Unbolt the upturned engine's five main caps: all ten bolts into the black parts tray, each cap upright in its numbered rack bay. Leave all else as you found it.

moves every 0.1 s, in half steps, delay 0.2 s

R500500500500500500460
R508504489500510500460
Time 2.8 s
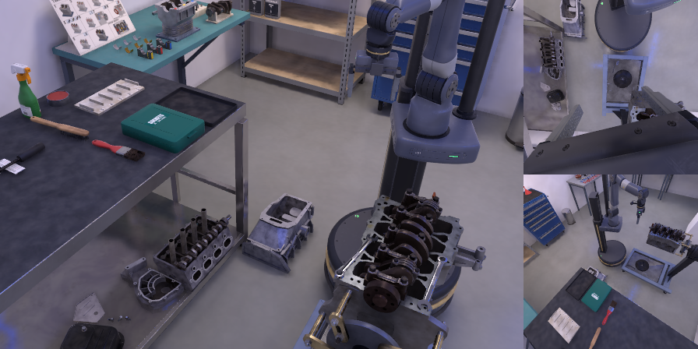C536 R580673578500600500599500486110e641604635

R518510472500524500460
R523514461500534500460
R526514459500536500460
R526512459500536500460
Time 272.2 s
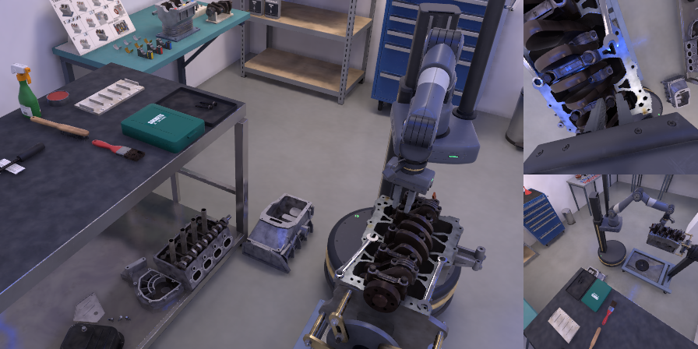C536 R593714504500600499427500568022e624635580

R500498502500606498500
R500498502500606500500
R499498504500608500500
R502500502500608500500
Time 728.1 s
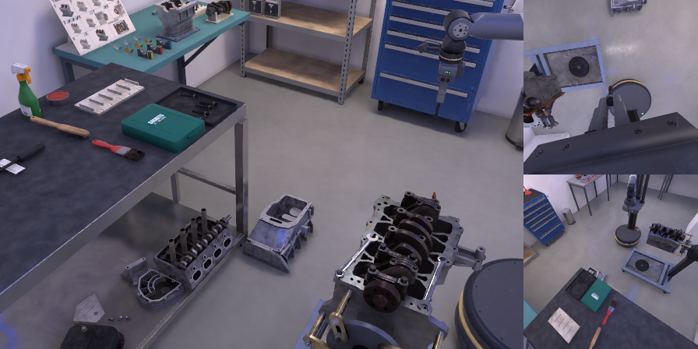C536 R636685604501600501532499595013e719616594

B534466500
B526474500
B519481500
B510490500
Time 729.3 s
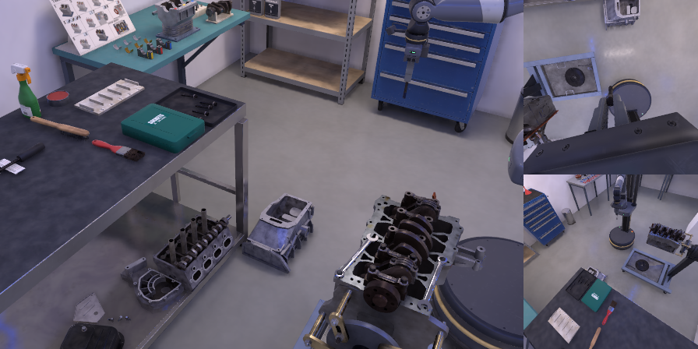C536 R617685634501600501532499595013e700616623

B555500500
B560500499
B564500499
B567500500
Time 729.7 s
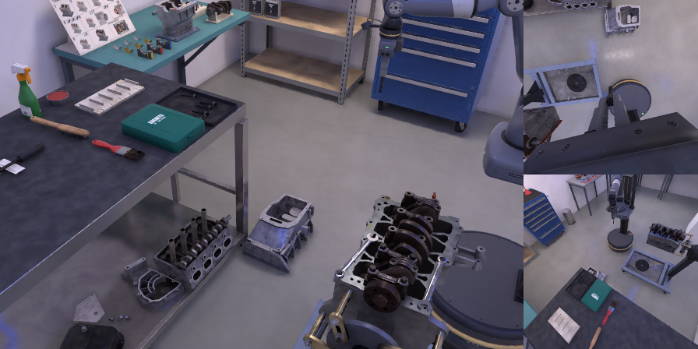C536 R597685644501600501532499595013e680616634

B570500500
B571500499
B573500499
B573500500
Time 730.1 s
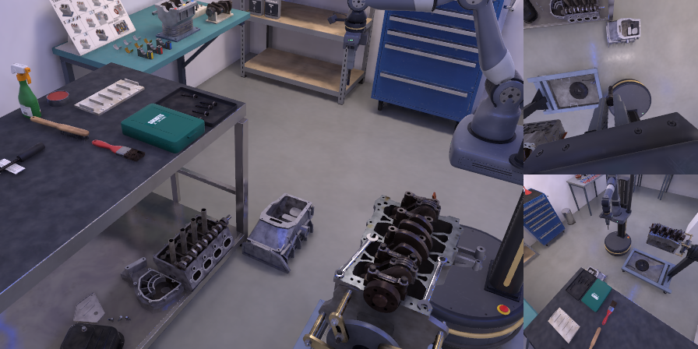C536 R567685660501600501532499595013e654616648

B572500500
B569500500
B568500500
B563500500
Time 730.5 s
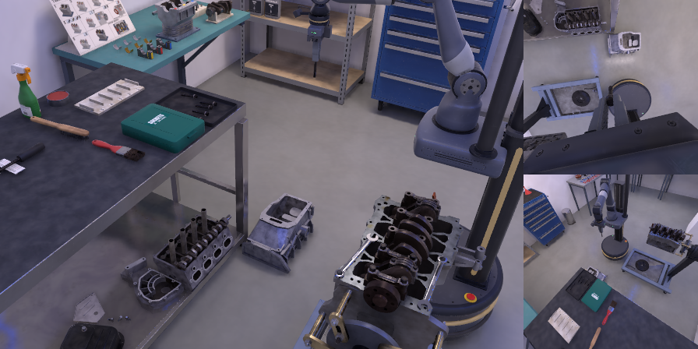C536 R543685673501600501532499595013e626616662

B558500499
B554500499
B550500500
B543500500
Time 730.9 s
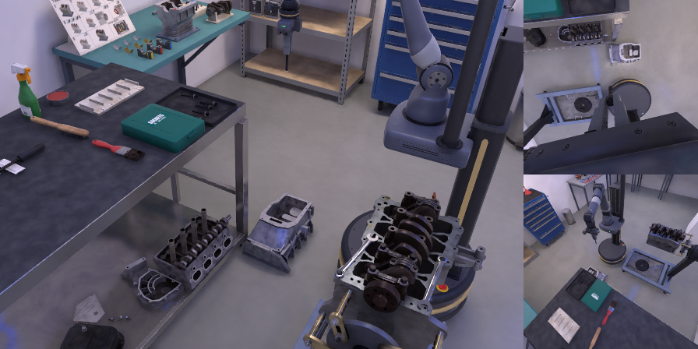C536 R517685686501600501533499595013e603616674

B537500500
B530500500
B522500500
B514500500
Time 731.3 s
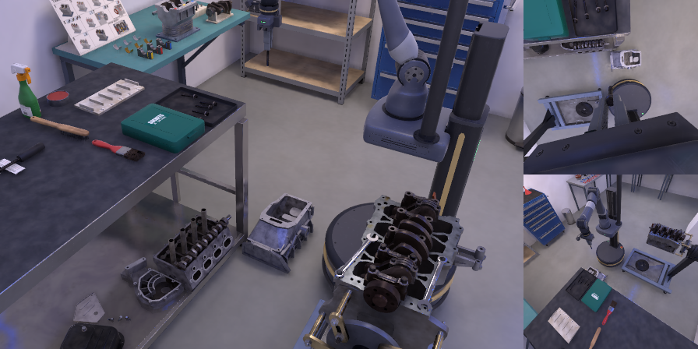C536 R505685693501600501533499595013e588616682

B507500500
hold
hold
hold
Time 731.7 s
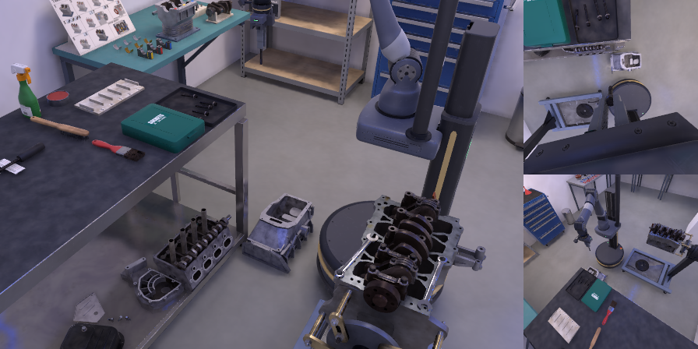C536 R502685695501600501533499595013e585616684

hold
R483506508501502506500
R462514515502502512500
R436524526502504518500
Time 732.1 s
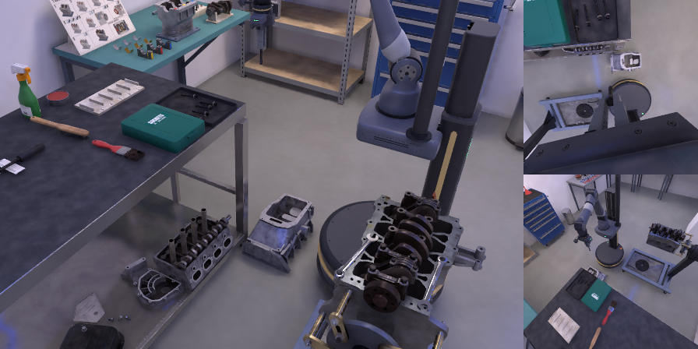C536 R500686695499600501533499594013e584616684

R415530533503504525500
R406534540504504529500
R405534544504506529500
R409534546504506529500
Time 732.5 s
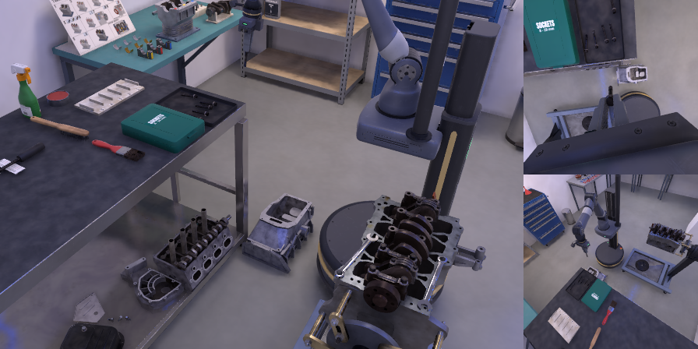C536 R481693703481598504536503593013e576622687

R409536546504506529500
R413534545506504531500
R413538549506506531500
R419540550506506529500
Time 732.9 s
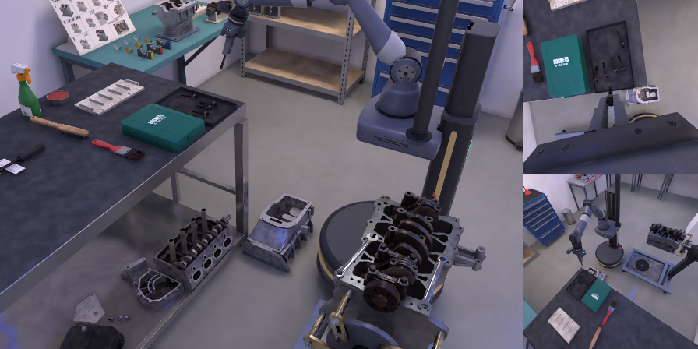C536 R463700711464593508538507592013e566632691

R420544552506506529500
R427544551506504531500
R431546551506504531500
R433554552506506529500
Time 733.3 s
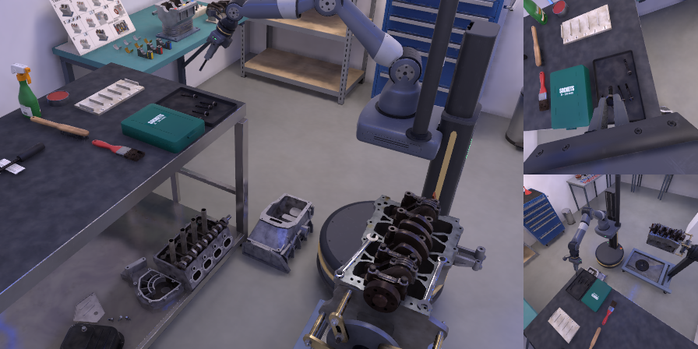C536 R446710722446583513540512591013e558643695

R437562552506506527500
R445572551507506525500
R456576545507504523500
R467584534506502519500
